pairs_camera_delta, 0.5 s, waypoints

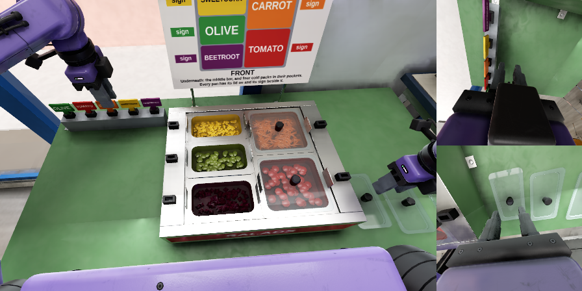R 414 100 490, 0 53 85, 100 -7 4, 40. L -291 -123 535, 0 52 85, 7 85 -52, 21. Base. Head -4 58. Camera 1361, 0 -53 -85

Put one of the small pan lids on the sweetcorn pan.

R: position x=+1 y=+43 z=+72 rotation rx=-0.1 ry=-0.1 rz=+0.1 | L: position x=+0 y=+0 z=+0 | base forward=+0 left=+0 turn_left=+0.0 | head pan=+0.0 tilt=-0.1
